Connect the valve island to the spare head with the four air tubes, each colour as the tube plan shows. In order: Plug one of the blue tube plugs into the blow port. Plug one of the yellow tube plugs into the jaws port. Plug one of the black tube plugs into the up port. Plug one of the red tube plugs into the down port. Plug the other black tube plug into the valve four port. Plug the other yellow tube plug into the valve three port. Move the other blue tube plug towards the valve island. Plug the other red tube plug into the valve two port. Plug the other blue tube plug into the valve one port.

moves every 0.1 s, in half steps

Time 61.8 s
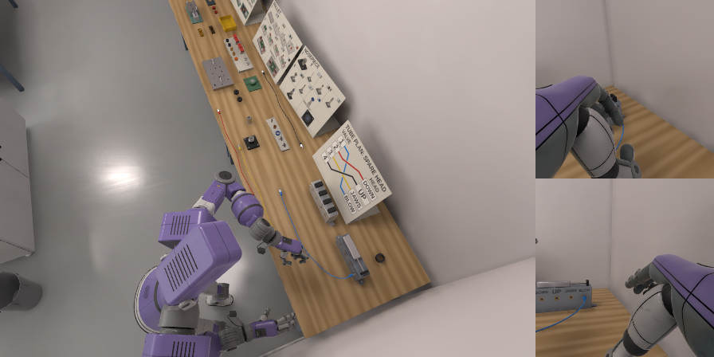C563 R518846274557563553581445478096t515488623i521606624m504606625r487607622e404848227 L535825319526581447404524490016t517475606i517432608m506457574r490460566e457814402

L497532573504472509500
L483558575508476515500
L476562562506482514500
L471562550505488512500e460454524
L470562543503492511500
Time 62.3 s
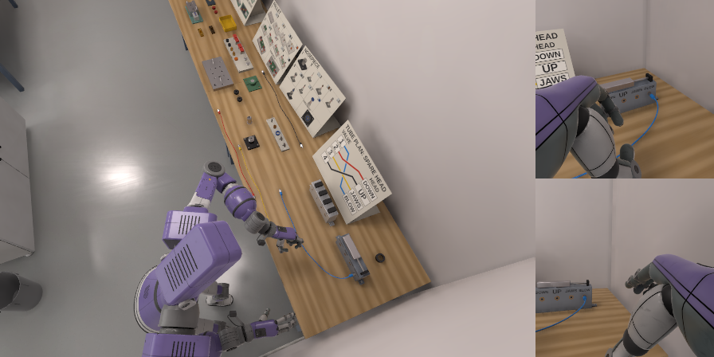C563 R518846274557563553581445478096t515488623i521606624m504606625r487607622e404848227 L532836335527585454405516473016t517475606i517432608m506457574r490460566e445804409

L468562542501494510500
L468562542501494510500
L468562542503492511500
L468562542503492511500
L468562542501494510500
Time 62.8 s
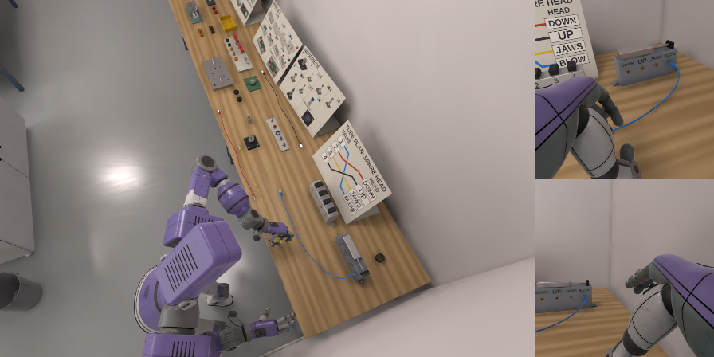C563 R518846274557563553581445478096t515488623i521606624m504606625r487607622e404848227 L522855348522588458406507467016t517475606i517432608m506457574r490460566e436797412

L468562542501494510500
L469558540501492510500e471506496
L474552536501492510500
L484532521
L494510506
